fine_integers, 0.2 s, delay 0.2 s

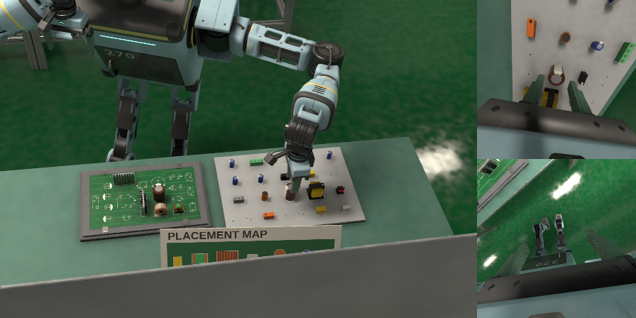R 269 -129 1149, 0 0 -100, 0 -100 0, 110. L 421 551 932, 0 0 -100, -94 -34 0, 46. Base. Camera 1500 529 2267, -64 -8 -76, -19 98 6
26943,-12905,114916,-31409,-4,-15,11000,42082,55096,93223,25758,-17981,-41,4554,0,0,0

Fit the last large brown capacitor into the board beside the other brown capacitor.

26946,-12911,114916,-31408,-9,-16,11000,42171,55111,92507,25794,-17971,-63,4954,-16,20,1
